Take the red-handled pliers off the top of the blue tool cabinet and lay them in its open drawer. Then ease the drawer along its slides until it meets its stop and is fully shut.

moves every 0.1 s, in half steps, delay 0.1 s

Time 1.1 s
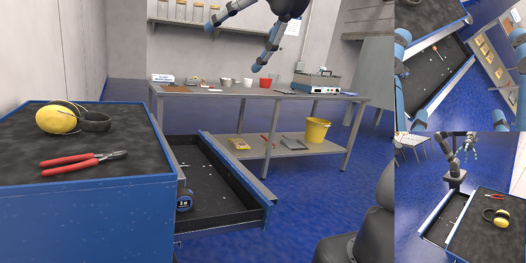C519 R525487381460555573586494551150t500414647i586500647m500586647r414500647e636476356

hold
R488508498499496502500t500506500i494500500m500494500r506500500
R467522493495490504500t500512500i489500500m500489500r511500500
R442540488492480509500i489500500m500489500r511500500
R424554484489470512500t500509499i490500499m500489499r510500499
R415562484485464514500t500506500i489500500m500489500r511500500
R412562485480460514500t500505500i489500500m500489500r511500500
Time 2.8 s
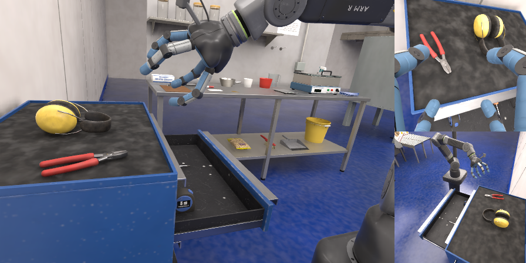C519 R483515372421561511536531588101t500439647i556500647m500556647r444500647e624479374

R418556486478458494500
R415560484477458492500
R410564481478458490500
R405570476479458488500
R398576472482460487500
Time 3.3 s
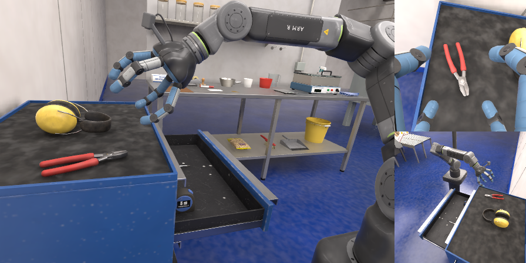C519 R467526368426563478512544589102t500441647i559500647m500559647r441500647e604493395

R394580467484464488500
R394580463487474490500
R403576461
R419564465497494498500e412538480
R440550473
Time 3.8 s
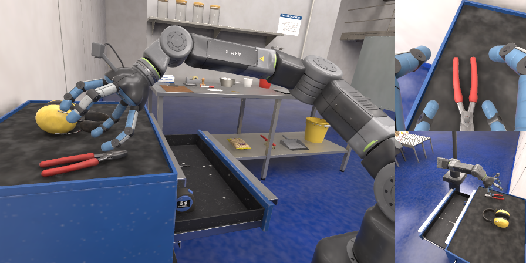C519 R447541361438565455495554584102t500441647i559500647m500559647r441500647e575513402

R462530483
R480516491
hold
hold
hold
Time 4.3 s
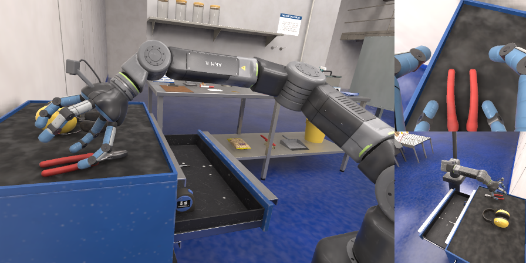C519 R438548357439565455495554584102t500441647i559500647m500559647r441500647e567516400

R507496508
R513494517t500503500i498500500m500498500r502500500
R513500517t500504500i495500500m500495500r505500500
R508510509t500502500i498500500m500498500r502500500
R504522505i499500500m500499500r501500500
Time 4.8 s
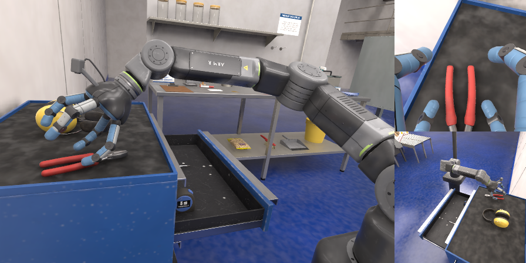C519 R440548359439565455495554584097t500443647i556500647m500556647r444500647e568516401

R502528504t500505500i493500500m500493500r507500500
R504528505t500502500i498500500m500498500r502500500
R505526503t500507500i493500500m500493500r507500500
R507522504t500510500i490500500m500490500r510500500
R507518504t500502500i497500500m500497500r503500500
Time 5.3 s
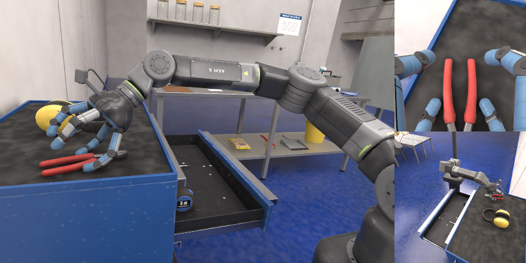C519 R441553360439565455495554584086t500448647i551500647m501551647r449499647e569518402

R504516505t500506499i490500499m499491499r509501499
R502512504t500511498i484500497m498485497r515502497
R502510504501500498500t500514497i481500495m498483496r517502496
R502506501t500512497i484500496m497484496r516503496
Rt500506499r514504497
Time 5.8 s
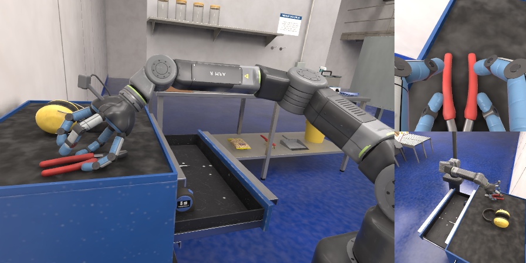C519 R442555360439565455495554584059t500463645i532500644m505538645r461495645e570519403

Ri497500500m495488497
hold
hold
hold
hold
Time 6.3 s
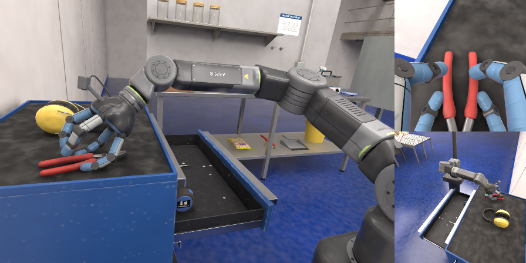C519 R442556360439565455495554584054t500467644i527500643m506537645r463494645e570519403

R502494501
R502488501
R505474503
R508462507e507480495
R511448509
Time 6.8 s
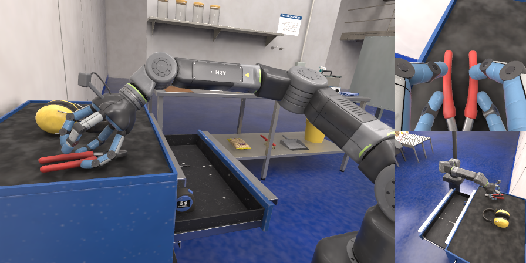C519 R442554360439565455495554584054t500467644i527500643m506537645r463494645e571518403

R511440509
R509444508
R509454505
R507472504
hold
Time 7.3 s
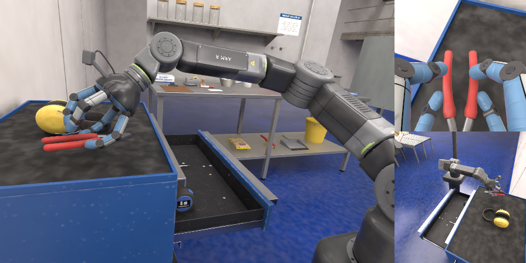C519 R444543362439565455495554584054t500467644i527500643m506537645r463494645e572514402

hold
hold
R500498500
hold
hold
hold
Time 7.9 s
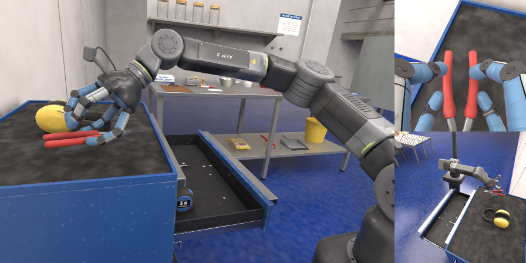C519 R444542362439565455495554584054t500467644i527500643m506537645r463494645e573514402

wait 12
R519498520500510500500
R536498541500520500500
R560496564500532500500e592454509
R570496575500540500500e607438499
R574496577501546498500
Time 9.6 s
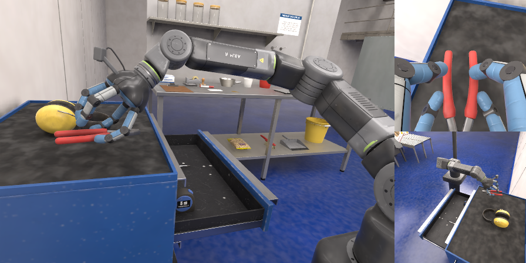C519 R449542368435565460502554584054t500467644i527500643m506537645r463494645e580511403

R572496576501548498500
R569498569501550498500
R565498567500550500500
R561498562500550500500
R558498563500550500500
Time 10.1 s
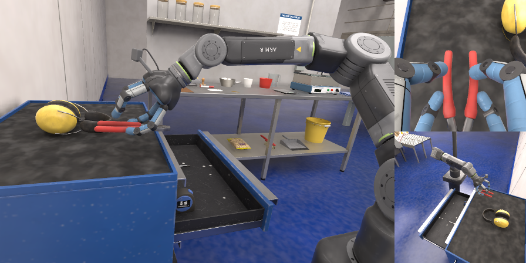C519 R463541383426565484530553579054t500467644i527500643m506537645r463494645e601496398

R558496560501550498500e544420406
R556498559499550497500e533422394
R556498559499550497500
R556498559499550497500
R556498559501550498500
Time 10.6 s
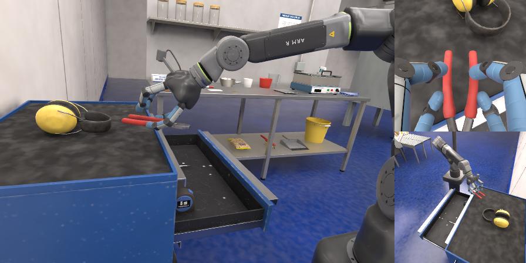C519 R474540396425566510556554563054t500467644i527500643m506537645r463494645e610480379

R556498559501550498500e497456400
R555502561500550500500e488464404
R557506562500550500500e479470408
R557512562500550500500
R558520563501550498500
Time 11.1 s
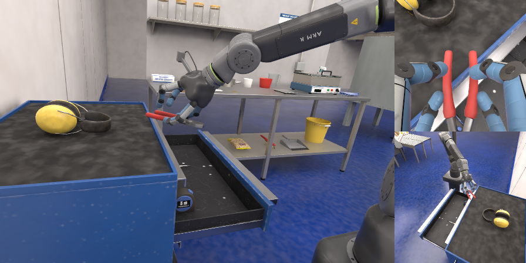C519 R486540410434566535574553540054t500467644i527500643m506537645r463494645e610471359

R559532566499550497500
R558542568501550498500
R558560568500550500500
R557576565500548500500
R553598560500536500500
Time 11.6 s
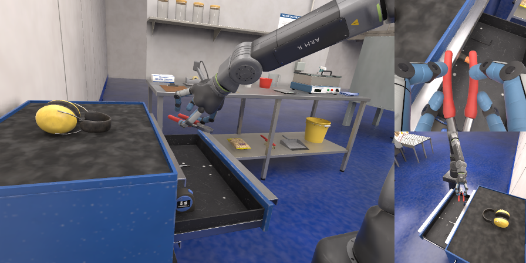C519 R498547423450566556584553512054t500467644i527500643m506537645r463494645e599468342

R546616553501524498500
R535632540
R525642528e361556485
R517646514e349576478
R509646505e346596472
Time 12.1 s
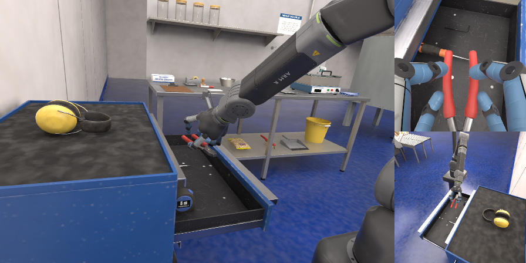C519 R506567433460566564585553498054t500467644i527500643m506537645r463494645e572474333

R504638500e358606474
R503624499e380606480
R502600501e406596483
R501578498e428586482
R500556500e449566485
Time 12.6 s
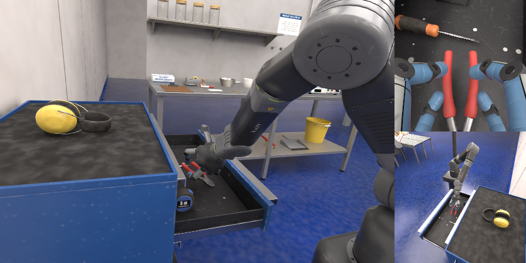C519 R508597435461566564585553498054t500467644i527500643m506537645r463494645e545494328

R500538500m497489497r511503497e468546491
R500520500t500497501i505500502m497494499r506503499e483522497
R500506500t500495502i509500503m497499501r501506501e496506500
R501496498t500487502i518500503m494509501r491507501e504494500
R501488498t500483502i522500502m494515501r484506501e509488500
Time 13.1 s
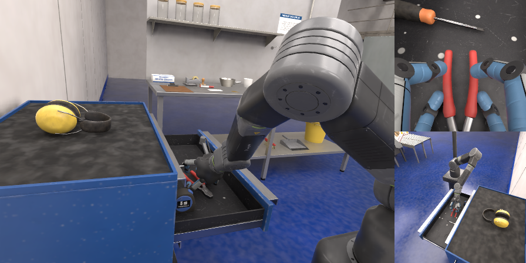C519 R508605435461566564585553498056t500465645i530500644m506538645r463494646e538504326

R503478499t500485501i518500501m496517500r482504500e515478502
R501466498m496516500r483504499e525466500
R502444497i505500500m497510500r487503499e543446501
R504428493m499501500r498501500e560430500
R504440493m500496500r504499501e553442500
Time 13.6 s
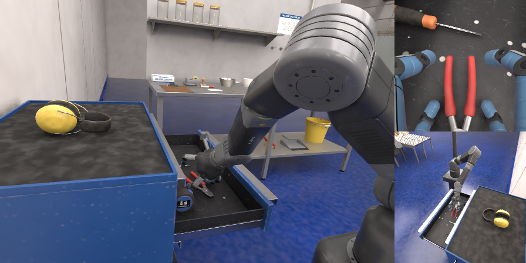C519 R508600435461566564585553498093t500447647i552500646m499557646r443501646e542498326

Re531466502
Rm501497500
hold
Rr501500500
hold
R507486504499500502500t500506500i494500500m500494500r505500500
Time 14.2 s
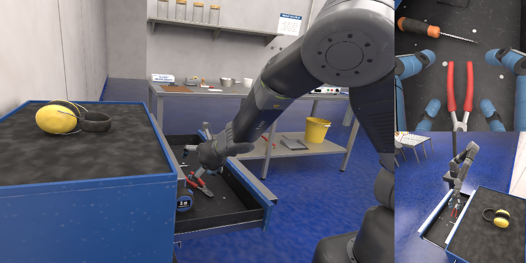C519 R509593434461566564585553498090t500447647i553500646m500553646r446500647e548491326

R516466512t500511500i489500500m500489500r511500500
R539444524496496507500t500512500i488500500m500488500r512500500
R562434540491494511500t500512500i488500500m500488500r512500500
R588440555487490518500t500513500i488500500m500488500r513500500e603428591
R605460567483488522500t500513500i488500500m500488500r513500500e590448602
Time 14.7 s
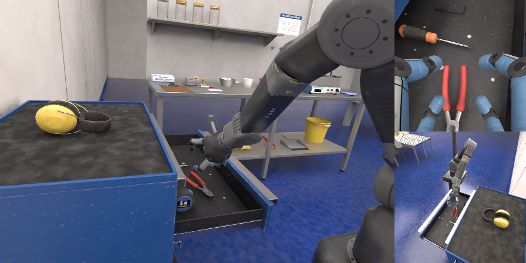C519 R513586437458566562584555498067t500459647i541500647m500542647r458500647e556484331

R614480571479486525500t500513500i488500500m500488500r513500500e558476604
R617496573476484526500t500513500i488500500m500488500r513500500
R610502565475484523500t500513500i488500500m500488500r513500500
R594506553478486518500t500506500i488500500m500488500r513500500
R576506541481490512500t500506500i494500500m500494500r507500500
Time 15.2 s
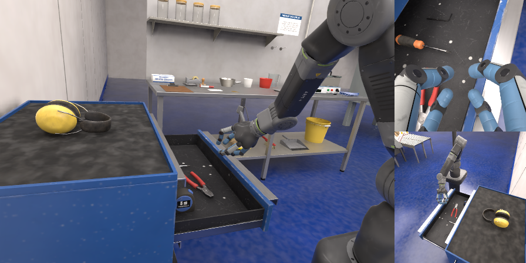C519 R534581450442566548574567497030t500479647i524500647m500525647r476500647e568478352

R563508536484492512500i494500500m500494500r506500499e522516575
R559510534485492510500t500504499i497500499m500497499r505500498e553504576
R556516534486492508500t500501499m500496499r502500499e579498579
R553520532486492508500i498500500m500498500e590500576
R550526533486492508500t500499500i499500500e594506574
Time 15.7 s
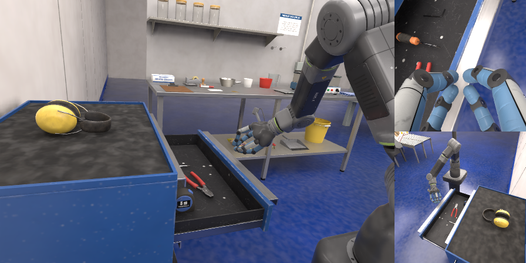C519 R548583458434566536568573493014t500486646i516500646m500517646r486500646e574481368

R547534531486494508500e591516575
R535560524484492507500e578532581
R515582513484492507500e565542580
R485582498488494505500e549540564
R462562490e537526540
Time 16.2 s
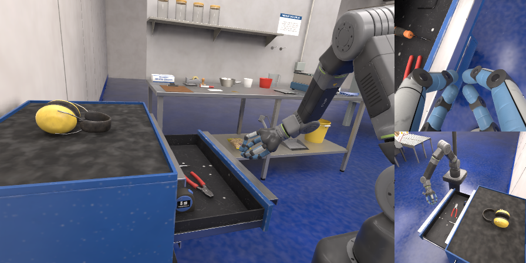C519 R556592463429566525565575489014t500485646i515500646m500516647r485500646e590485384

R448536482e526508515
R444518482e519500504
R440506480e511496497
R427500475e497494494
R408500468t500497502r498498501
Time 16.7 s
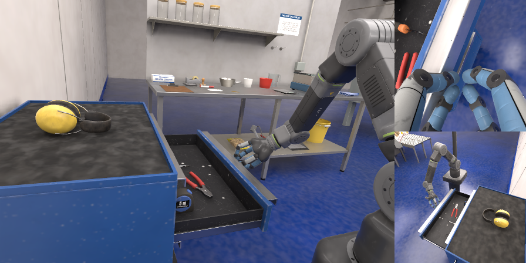C519 R548600461428565523564575488012t500487645i515500646m500516647r487501646e596488389

R394500465
R379500459t500496502r497498501
R369500455
R363500454t500495502r497497502
R361500453
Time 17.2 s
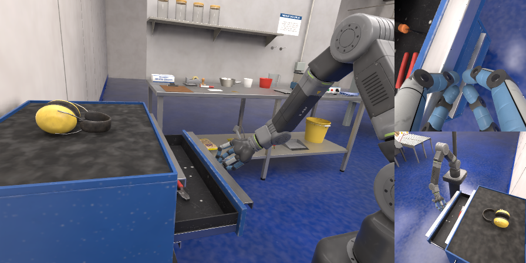C519 R527600454428565523564575488012t500487646i515500646m500516647r487501646e591487387

R361500453t500495503r496497502
R363500454499500502500t500495502
R371500456t500495502r497498501
R382498461t500495502
R400498466t500495502e464514498
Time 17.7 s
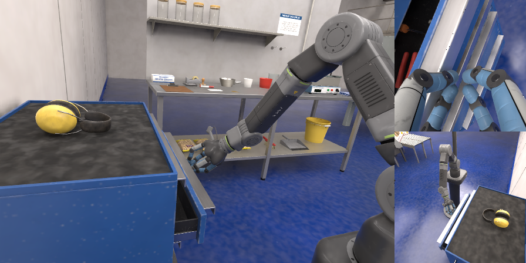C519 R501601445428565522564576488014t500486646i515500646m500516647r485499647e581489385

R419498472
R440498480r498500500
R456498484
R467498488
R476500493t500501500r501501500
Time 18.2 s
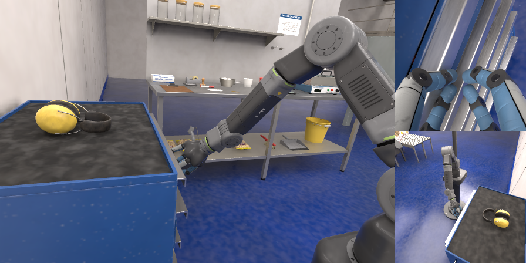C519 R486601440427565522564576488016t500484647i515500646m500516647r484499647e575491385

R481500494t500503499
R482502492r502501499
R480502491t500499500
R480502491
Rt500496502
